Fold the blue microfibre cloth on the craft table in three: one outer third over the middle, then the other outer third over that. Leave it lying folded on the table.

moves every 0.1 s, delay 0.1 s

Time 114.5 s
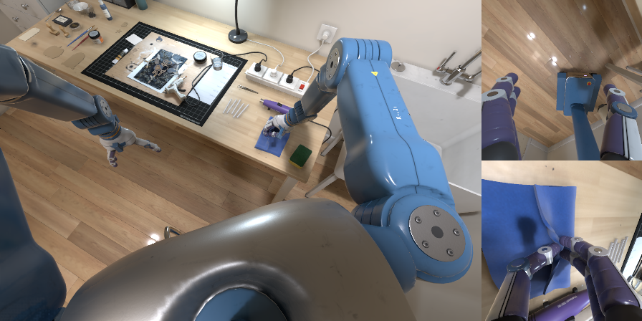C566 R533700381456588516418453532000t500489645i512504647m488503647e560573335 L410660332500600500595500532126t500575645i512426647m488426647e426531286

hold
R501498496
R501498495
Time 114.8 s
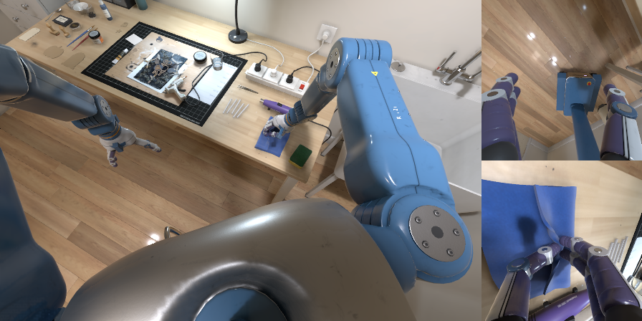C566 R533700381456588516418453532000t500489645i512504647m488503647e560573335 L410660332500600500595500532126t500575645i512426647m488426647e425531286

hold
hold
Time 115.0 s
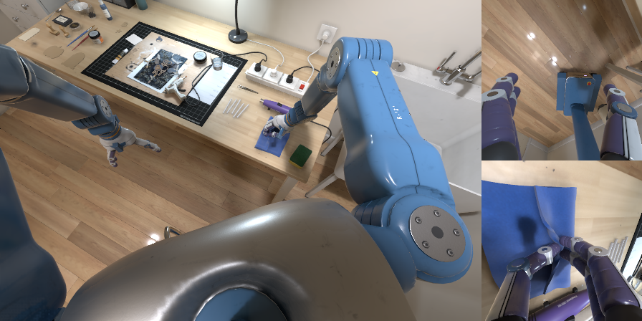C566 R533700380456588516418453532000t500489645i512504647m488503647e561573335 L410660332500600500595500532126t500575645i512426647m488426647e426531286

hold
R500498500t500509496i500493496m500492496
R499497503501500500500t500502498i500501498m500501498
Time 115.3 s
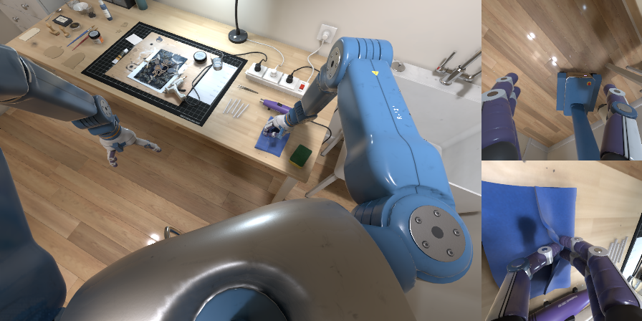C566 R533700381456588516418453532000t500489645i512504647m488503647e561573335 L410660332500600500595500532126t500575645i512426647m488426647e426531286

Rt500495500i500510499m500511499
R501498498t500492501i500513500m500514500
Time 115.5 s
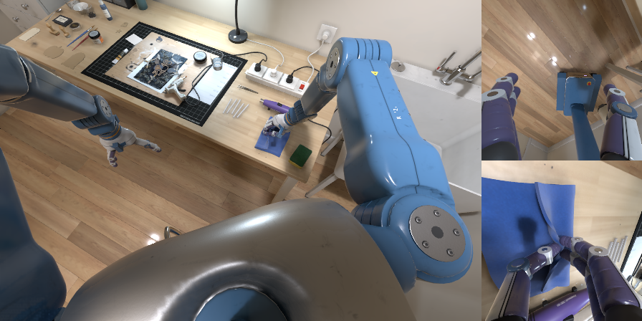C566 R533700382456588516417453531000t500489644i512506646m488504647e560573335 L410660332500600500595500532126t500575645i512426647m488426647e426531286

R503498496t500491501i500513500m500515500
R504498495t500495501i500507501m500508501
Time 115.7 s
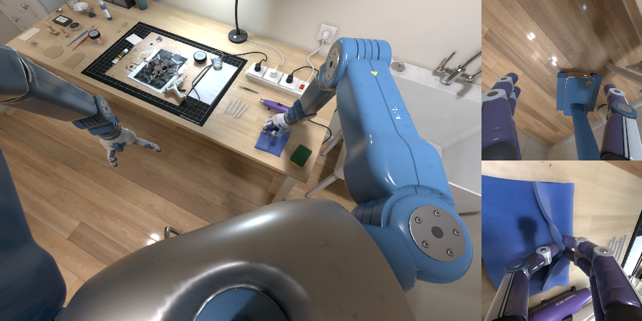C566 R533700382456588516417453531008t500486645i512511646m488510646e560573335 L410660332500600500595500532126t500575645i512426647m488426647e426531286

R507497494500500498500m500503500
R510495493498500495500
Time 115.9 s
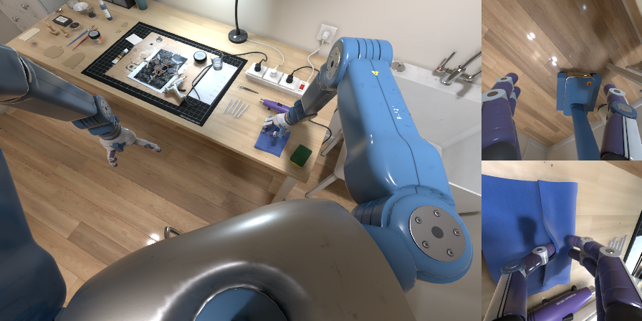C566 R534700382456588516417453531020t500481645i512518647m488518647e561572335 L410660332500600500595500532126t500575645i512426647m488426647e426531286

R513491492497500492500
R514488492496502490500
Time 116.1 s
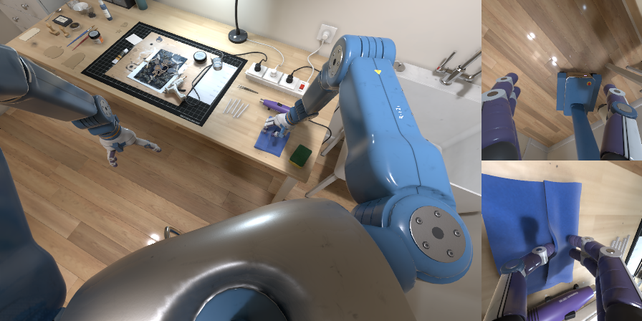C566 R536699381460591514415458532021t500481645i512518647m488518647e562570335 L410660332500600500595500532126t500575645i512426647m488426647e425531286

R514485492493512492500
R513485493490525495500
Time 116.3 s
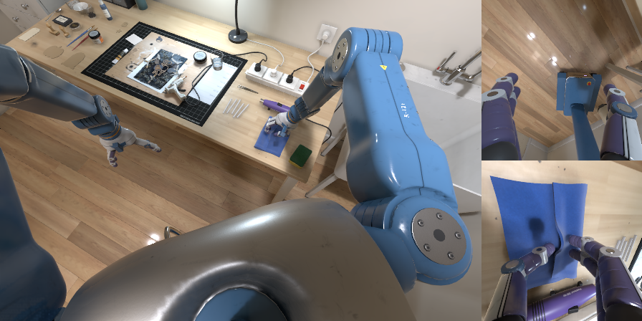C566 R539697380465593513413463534021t500481646i512518647m488518646e562567335 L410660332500600500595500532126t500575645i512426647m488426647e426531286

R512487494487538497500
R511489494485547498500
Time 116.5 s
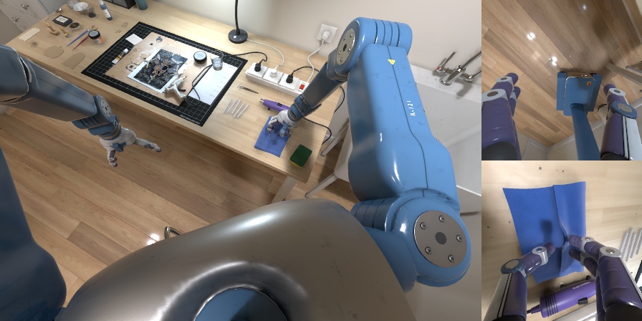C566 R541694379471595511419469550021t500481646i512518647m488518646e563563335 L410660332500600500595500532126t500575645i512426647m488426647e426531286

R511492494485552498500
R511494495487552497500
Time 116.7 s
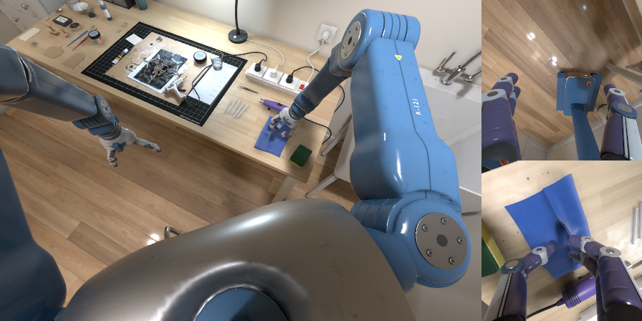C566 R544691378477597509447480582021t500481646i512518647m488518646e563560334 L410660332500600500595500532126t500575645i512426647m488426647e425531286

R510495495488552497500
R510496494489553496500
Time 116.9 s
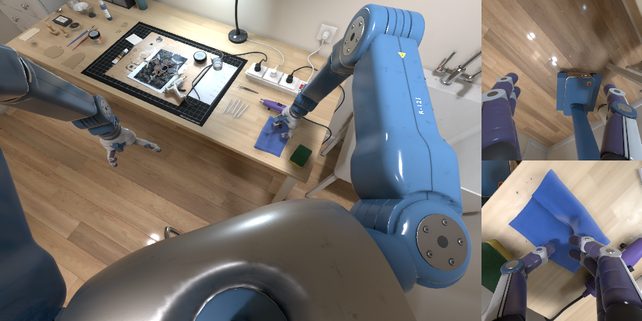C566 R546691378481598508471486595021t500481646i512518647m488518646e563559334 L410660332500600500595500532126t500575645i512426647m488426647e426531286

R511498494490553496500
R511499494491554495500
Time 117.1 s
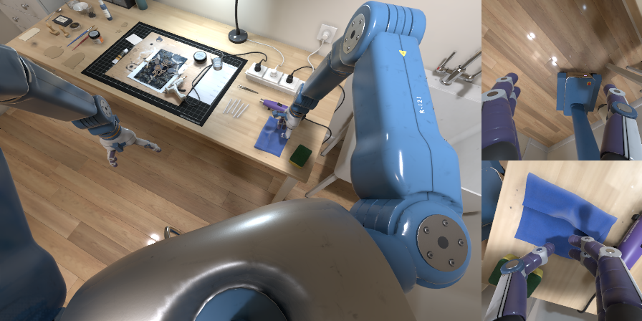C566 R548690377488599506517496599021t500481646i512518647m488518646e562558334 L410660332500600500595500532126t500575645i512426647m488426647e426531286

R510500495492554495500
R509500495494553496500
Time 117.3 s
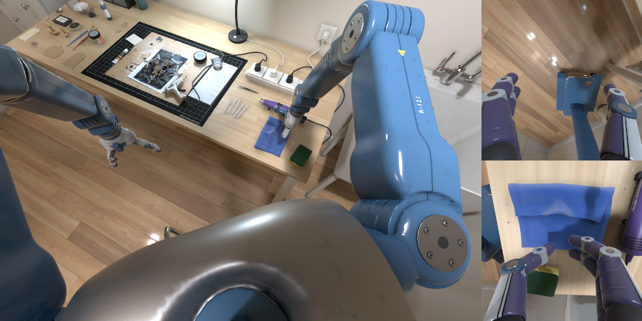C566 R550690376492600503553501585021t500481646i512518647m488518646e561558334 L410660332500600500595500532126t500575645i512426647m488426647e426531286

R509501495496553498500
R509502495497555499500
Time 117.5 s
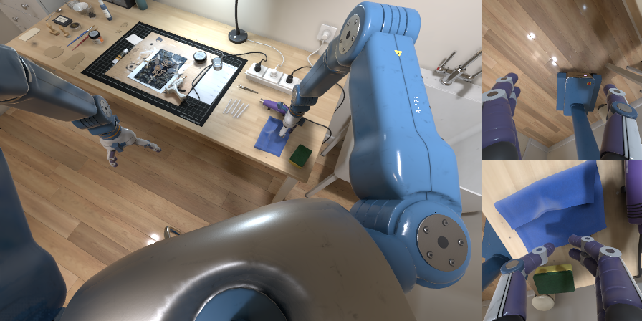C566 R551691375495600502574503567021t500481646i512518647m488518646e561558334 L410660332500600500595500532126t500575645i512426647m488426647e426531286

R509502496497555500500
R508502496498552500500
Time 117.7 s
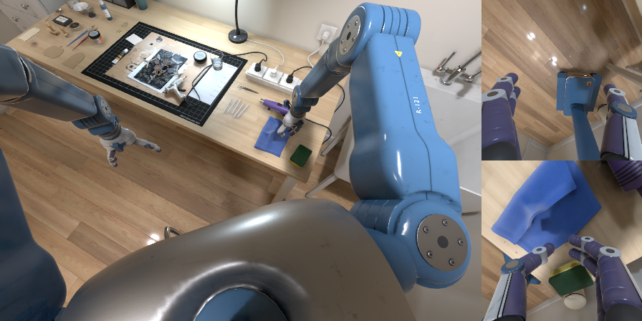C566 R553691375496600501597504525021t500481646i512518647m488518646e562559334 L410660332500600500595500532126t500575645i512426647m488426647e426531286

R507501496498545500500
R505501496498535500500
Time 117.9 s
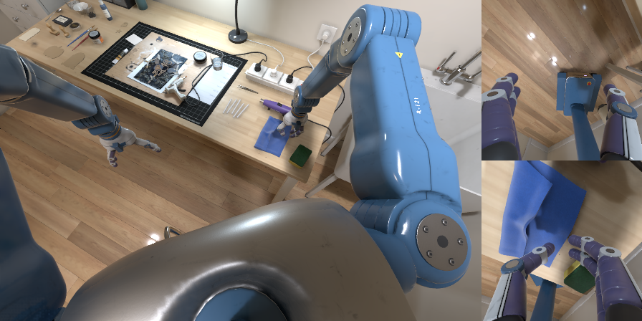C566 R554692375496600501600505497021t500481646i512518647m488518646e562559334 L410660332500600500595500532126t500575645i512426647m488426647e425531286

R504500497499520500500
hold
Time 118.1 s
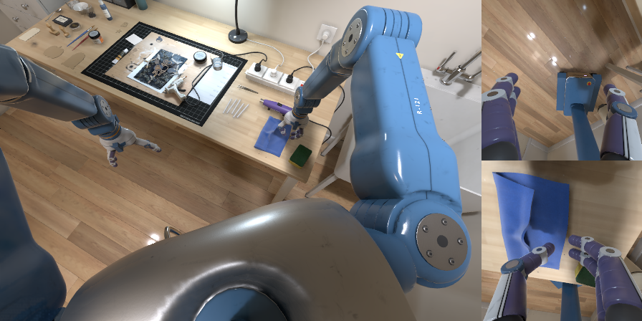C566 R554693374495600500596505471021t500481646i512518647m488518646e563560334 L410660332500600500595500532126t500575645i512426647m488426647e426531286

hold
hold
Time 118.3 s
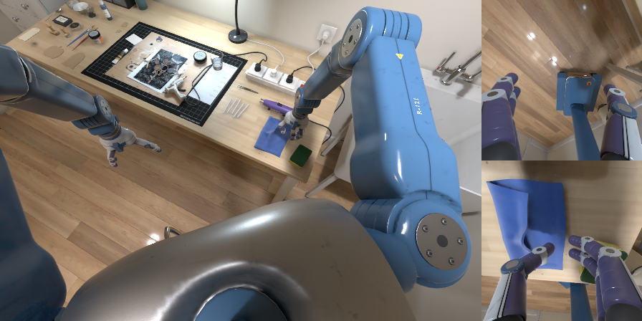C566 R554693374495600500594505465021t500481646i512518647m488518646e563560334 L410660332500600500595500532126t500575645i512426647m488426647e425531286

hold
R502499498501501499500
R501509497501506499500
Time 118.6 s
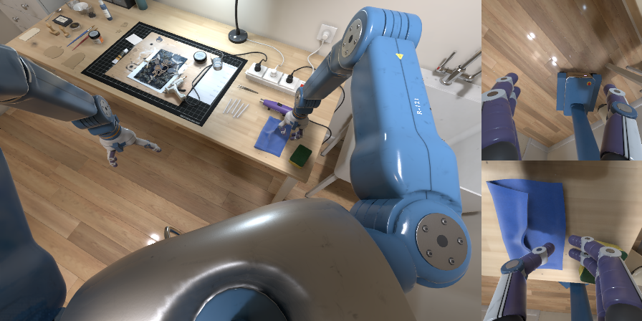C566 R554693374495600501594505465021t500481646i512518647m488518646e563560334 L410660332500600500595500532126t500575645i512426647m488426647e426531286

R499519496501510500500
R499521496501508500500
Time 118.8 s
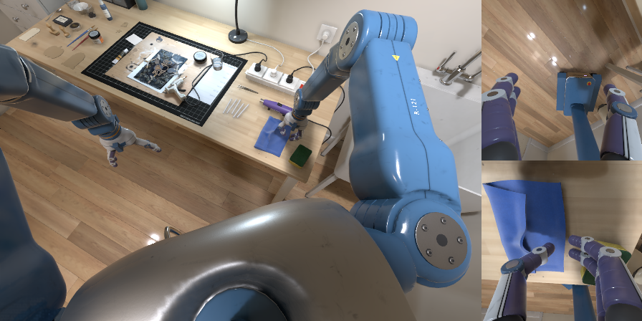C565 R554696374496600501592505460021t500481646i512518647m488518646e562561335 L410660332500600500595500532126t500575645i512426647m488426647e426531286

R500517497
R501512498
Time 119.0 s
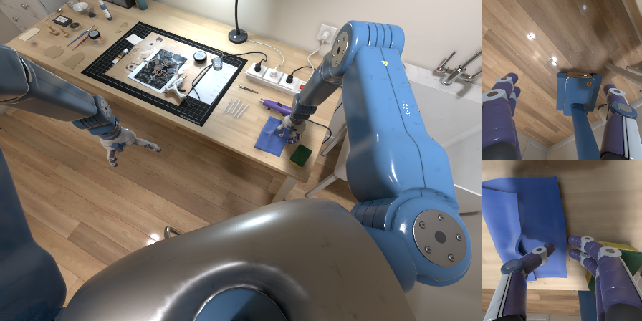C566 R554701373495600502589505456021t500481646i512518647m488518646e560567335 L410660332500600500595500532126t500575645i512426647m488426647e426531286

R501507498
R501504498
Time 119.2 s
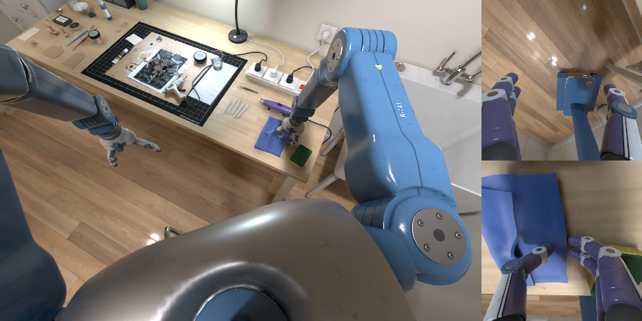C566 R553703374495600502590505456021t500481645i512518647m488518646e559569335 L410660332500600500595500532126t500575645i512426647m488426647e426531286

R502503498
hold
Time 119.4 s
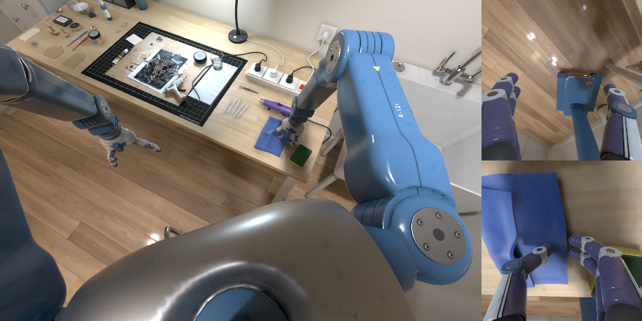C565 R553703374496600503590505456020t500481645i512518647m488518646e559570336 L410660332500600500595500532126t500575645i512426647m488426647e426532287

R502502498
hold
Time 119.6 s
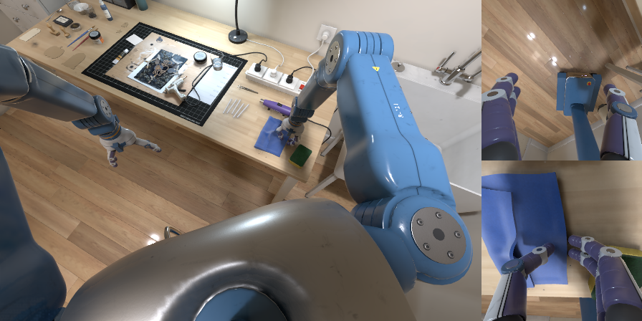C565 R553703374496600503590505456020t500481645i512518647m488518646e559570336 L410660332500600500595500532126t500575645i512426647m488426647e426532287

hold
Ri500499500
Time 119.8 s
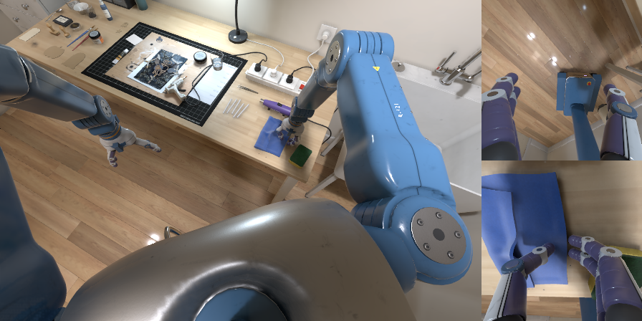C565 R553703374496600503590505456020t500481645i512518646m488518646e559570336 L410660332500600500595500532126t500575645i512426647m488426647e426532287

hold
Rt500505500i500495500m500496500
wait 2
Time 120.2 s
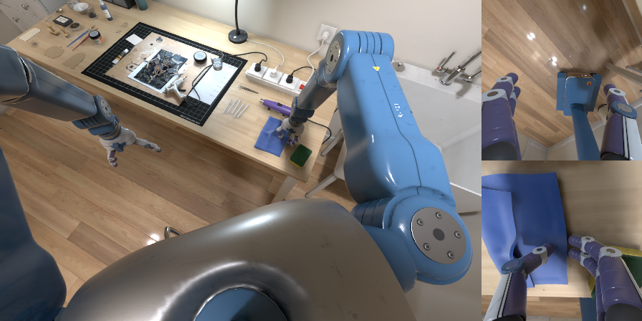C565 R553703374496600503590505456019t500481645i512518646m488518646e559570336 L410660332500600500595500532126t500575645i512426647m488426647e426532287

Rt500505500i500495500m500496500
Rt500500501i500495500m500496500
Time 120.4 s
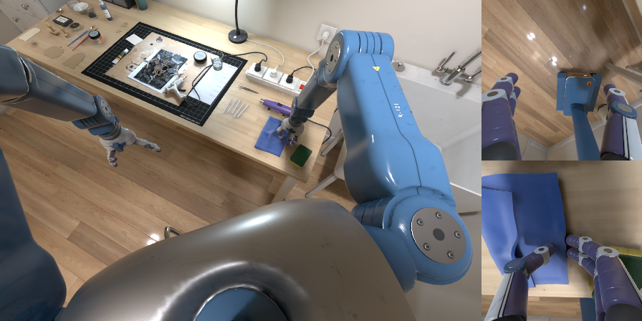C565 R553703374495600503590505456014t500484645i512514646m488515646e559570336 L410660332500600500595500532126t500575645i512426647m488426647e426532286

Rt500499500i500495500m500496500
Rt500499500i500495500m500496500
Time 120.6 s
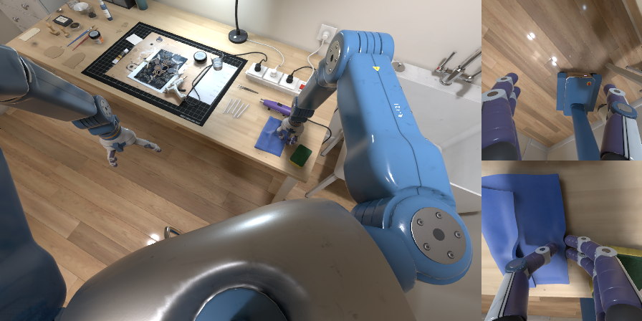C565 R553703374495600503590506456010t500485646i512512647m488512646e559570336 L410660332500600500595500532126t500575645i512426647m488426647e426532286

Ri500495500m500495500
Ri500495500m500495500
